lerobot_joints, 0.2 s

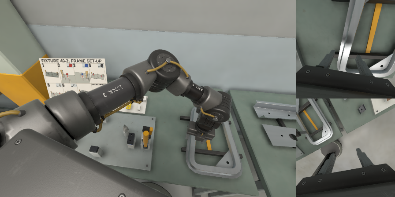R joints -6 128 10 130 -65 30 142, 343 -457 401, 0 0 -100, 0 -100 0, 66. L joints 87 -18 -119 73 -63 5 8, 453 -93 88, 0 0 -100, 7 -100 0, 66. Torso joints 828. Base. Head 22 50. Camera 122 28 720, 60 24 -77, 38 -93 0
{"right_j1.pos": -5.8, "right_j2.pos": 128.4, "right_j3.pos": 10.0, "right_j4.pos": 130.2, "right_j5.pos": -64.6, "right_j6.pos": 29.7, "right_j7.pos": 142.5, "right_grip.pos": 60, "left_j1.pos": 86.6, "left_j2.pos": -18.4, "left_j3.pos": -118.7, "left_j4.pos": 73.0, "left_j5.pos": -62.6, "left_j6.pos": 4.6, "left_j7.pos": 7.6, "left_grip.pos": 60, "t1.pos": 828.0, "forward.pos": 0.0, "left.pos": 0.0, "turn_left.pos": 0.0, "pan.pos": 22.1, "tilt.pos": 49.9}

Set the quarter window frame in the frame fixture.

{"right_j1.pos": -4.5, "right_j2.pos": 126.5, "right_j3.pos": 8.3, "right_j4.pos": 129.0, "right_j5.pos": -65.0, "right_j6.pos": 29.1, "right_j7.pos": 138.8, "right_grip.pos": 60, "left_j1.pos": 86.5, "left_j2.pos": -18.5, "left_j3.pos": -118.7, "left_j4.pos": 72.8, "left_j5.pos": -62.7, "left_j6.pos": 4.6, "left_j7.pos": 7.6, "left_grip.pos": 60, "t1.pos": 828.0, "forward.pos": 0.0, "left.pos": 0.0, "turn_left.pos": 0.0, "pan.pos": 22.0, "tilt.pos": 49.9}
